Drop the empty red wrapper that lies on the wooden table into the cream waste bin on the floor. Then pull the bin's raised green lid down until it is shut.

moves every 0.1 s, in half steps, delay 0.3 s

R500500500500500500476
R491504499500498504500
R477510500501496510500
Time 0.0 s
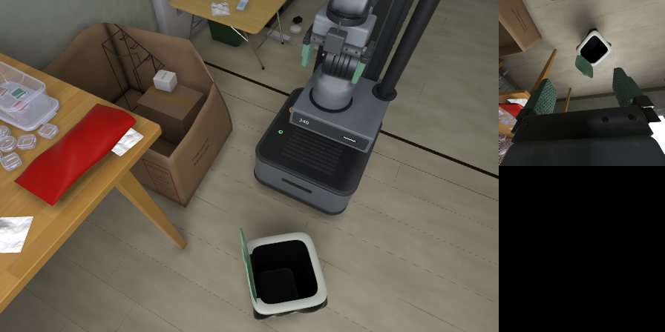C556 R543609383500600500589500455094e571592457

R461514502504492517500
R448520501502490523500
R436524500504488528500
R426526501506488532500
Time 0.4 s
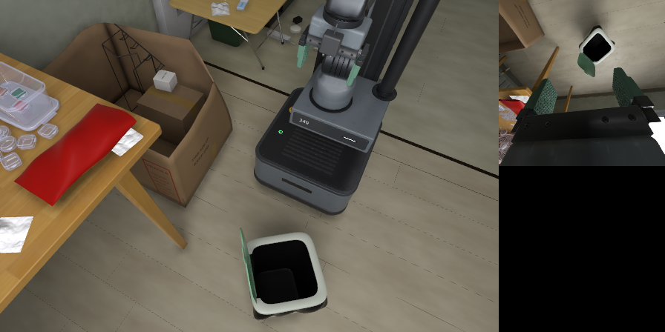C556 R540611383495600500590504457090e571592457

R420528500505488534500
R415528501505486534500
R412528502507486535500
R410528501507488535500
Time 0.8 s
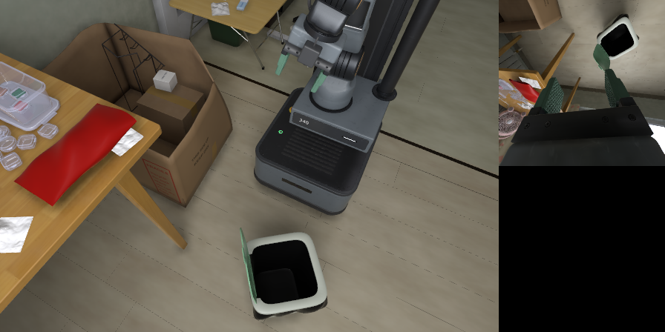C556 R525617383474596502590525465070e570592457

R407530498507488535500
R404532499507486535500
R402534498505486534500
R402534495504486535500
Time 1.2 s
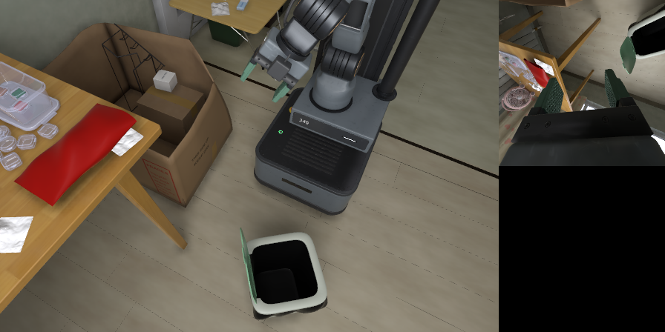C556 R506623383450587502584549476070e569592456

R401534493504484535500
R402532491505484534500
R405530490505484534500
R408528490505484534500
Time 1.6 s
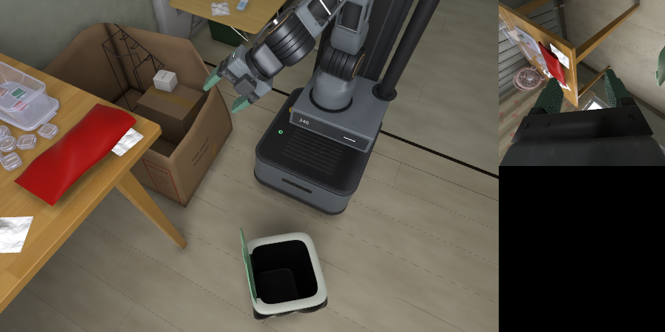C556 R484630382429571499570570487070e566593454

R420522492505486534500
R432520495505486534500
R448512496504486531500
R460508496502488527500
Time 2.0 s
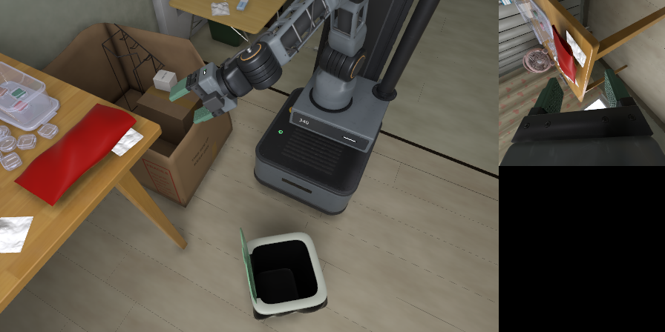C556 R466636380416554493554584496070e559595449

R466508493501490522500
R466510493502494513500
R475508494500496507500
R489502498
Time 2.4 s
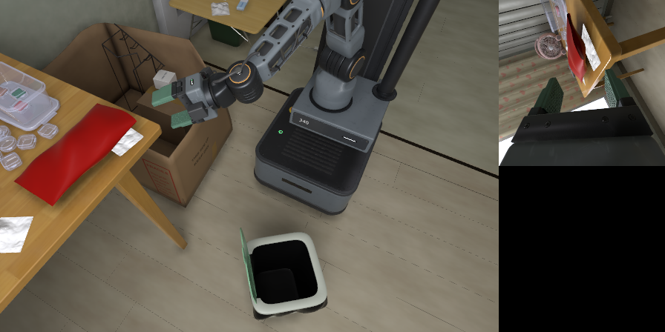C556 R452639379406532485532595503070e554598446

hold
hold
R496500500
R476502497
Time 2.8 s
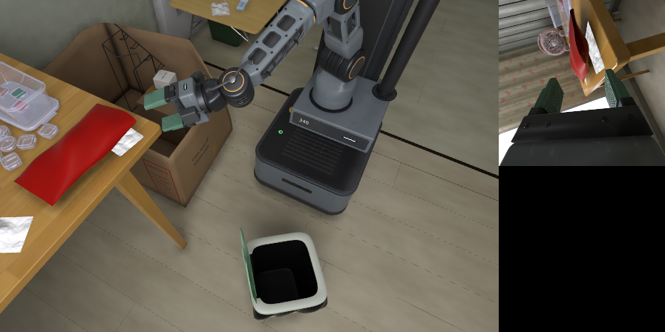C556 R448640378405528483527596504070e551599444

R453504492
R436506489502498501500
R431506490500496500500
R435506490
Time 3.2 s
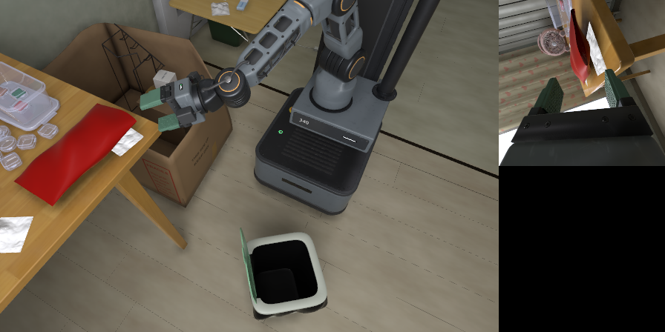C556 R444641378405528483527596504070e550600444

R444504491500498500500
R458504492
R470502495
R485500498
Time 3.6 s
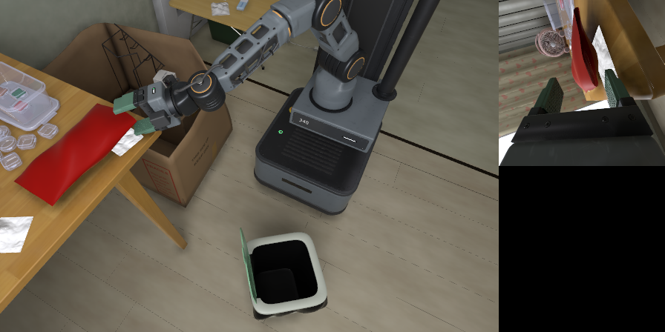C556 R430642375406528481528596505070e540607439

hold
hold
hold
R501500498500500500460
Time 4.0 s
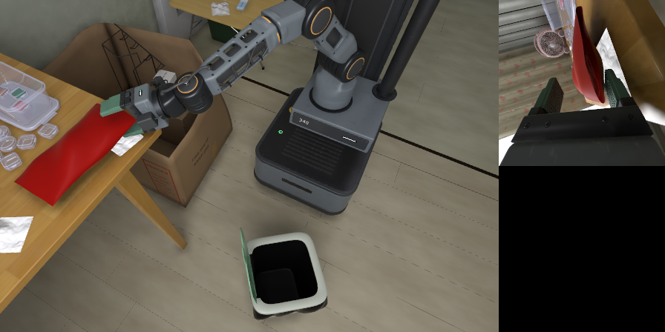C556 R425643374406528481527596506070e535611437

R500500500500500500460
R500500500500500500460
hold
R500500500500500500460
R500500500500500500460
R500500500500500500460
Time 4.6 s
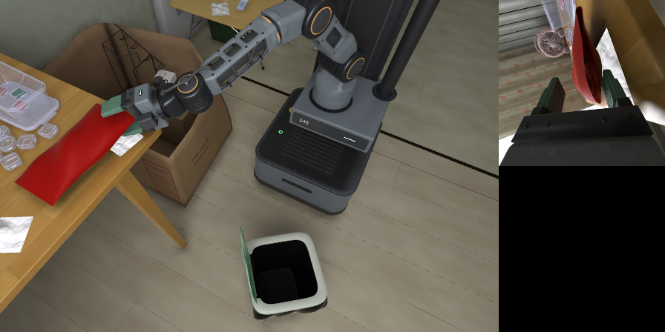C556 R425643374406528481527596506060e535611437

R500500500500500500463
hold
hold
hold
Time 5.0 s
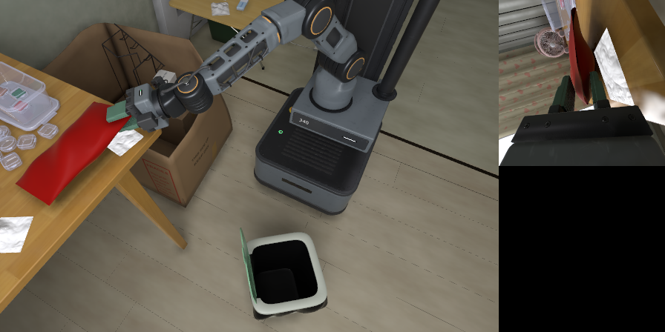C556 R425643374406528481527596506024e535611437

hold
R500496500
R501476498
R506452499
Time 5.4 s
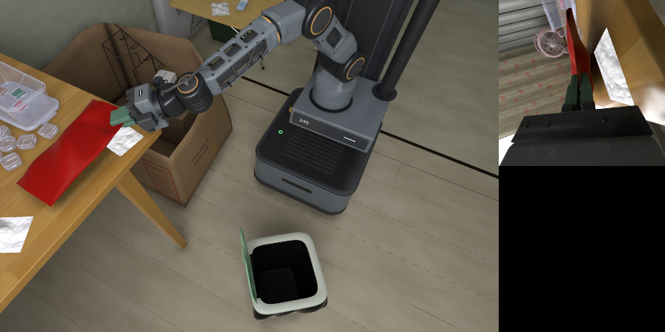C556 R425643374406528481527596506002e535611437

R510434499
R513424498
R518418497
R523414498
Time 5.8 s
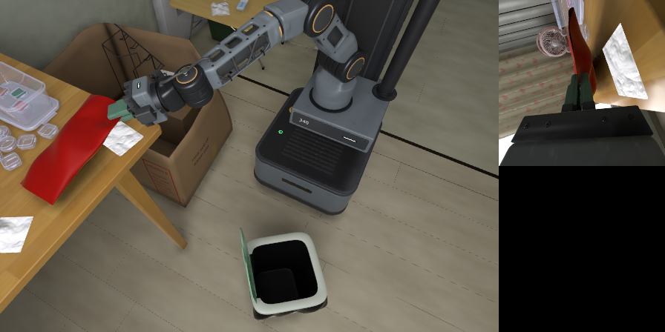C556 R426636374406528481527596506002e536610437

R528412496
R531416496
R534420495
R533426497
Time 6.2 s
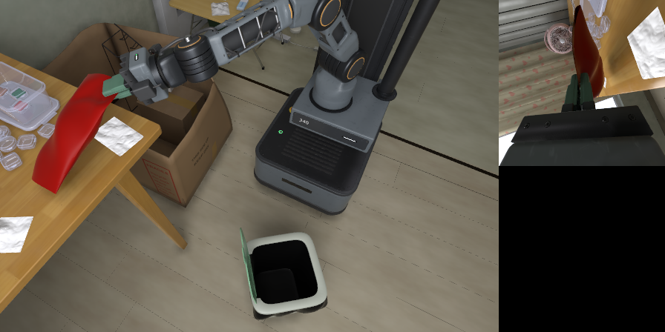C556 R430617374406528481527596506002e540607439

R528436496
R524452496
R513474498
hold
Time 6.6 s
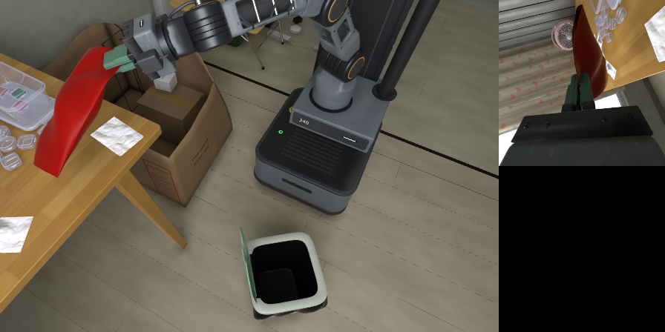C556 R437600373406528481527596506002e544605440

hold
hold
hold
hold
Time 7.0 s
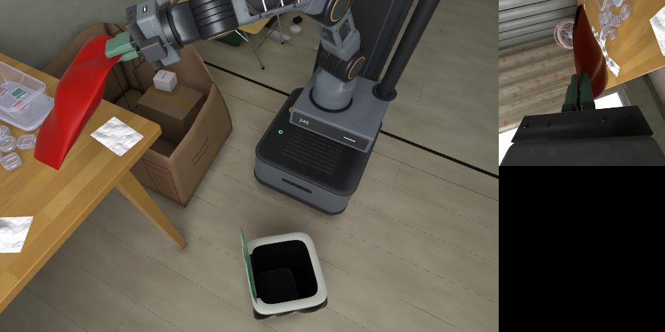C556 R440595372406528481527596506002e545604439

hold
hold
hold
hold
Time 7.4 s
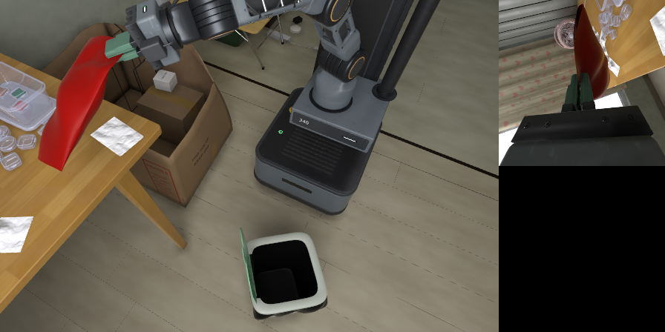C556 R440595372406528481527596506002e545604439

hold
hold
hold
hold
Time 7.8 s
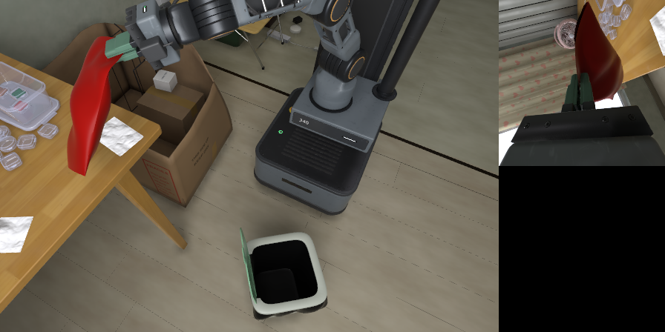C556 R440595372406528481527596506002e545604439

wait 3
R518508490503496495500
R536518480508492491500
R555526473510488487500
R567536469513486482500
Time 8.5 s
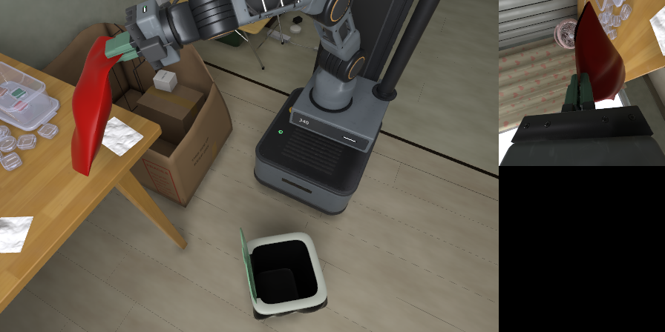C556 R440595372406528481527596506002e545604439

R579540464517484480500
R586548464520484479500
R588552465521484478500
R588554465521486478500
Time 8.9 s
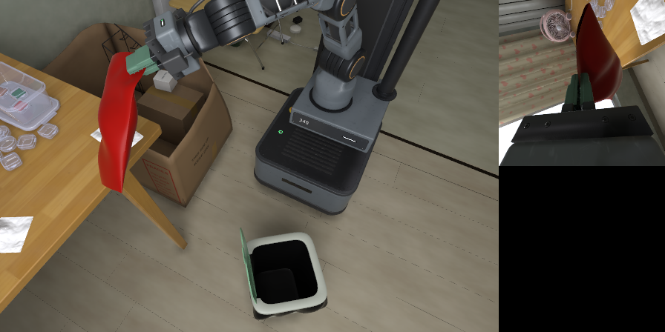C556 R451601367411538476535592515002e550601441

R586558464524488477500
R584560463526490476500
R582560464526492476500
R583560465526492476500
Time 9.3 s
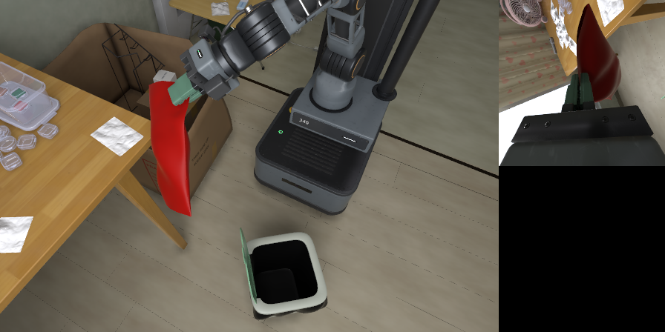C556 R468610360420553473545584532002e557599442

R585562466526490476500
R582564466527490479500
R578566466526490481500
R574568464527488484500
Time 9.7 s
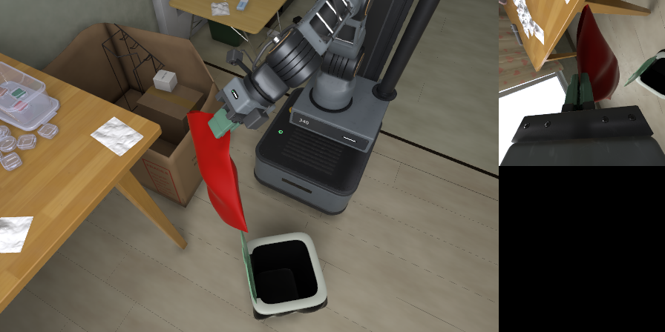C556 R489625351434572481556565552002e559600436

R570570463528488489500
R567572464528488494500
R561576463525490497500
R554578463525490501500
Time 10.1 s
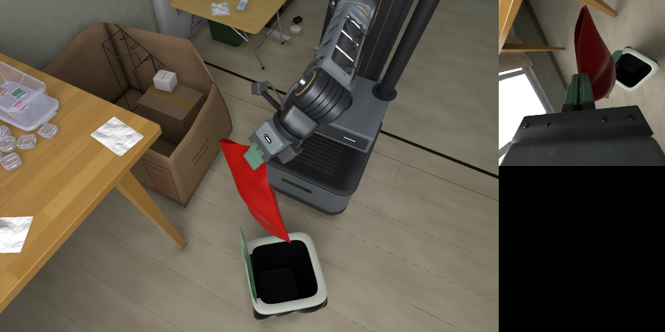C556 R507639344446584492558544568002e561605428

R549582462525488506500
R547584466522488509500
R544586466521488511500
R543586468519486512500
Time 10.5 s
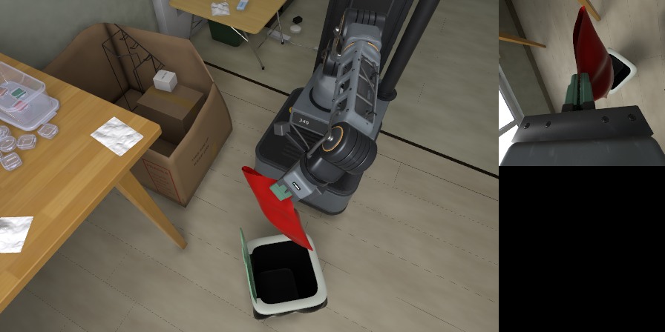C556 R521656336448585505553528580002e564613416

R541586472517486515500
R537586474514488516500
R532580480513488513500
R526568485510490511500
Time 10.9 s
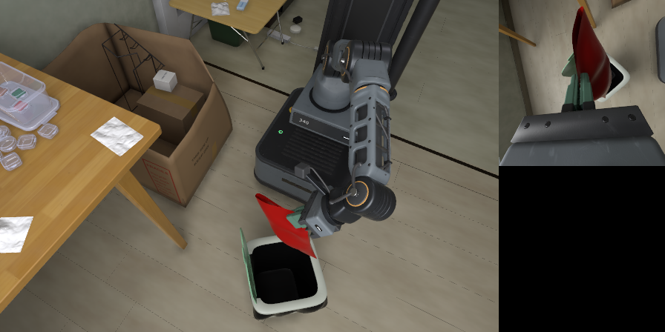C556 R531675329440579513543517589002e569625406

R517554492505494508500
R510542495502496504500
R504522498502498501500
hold
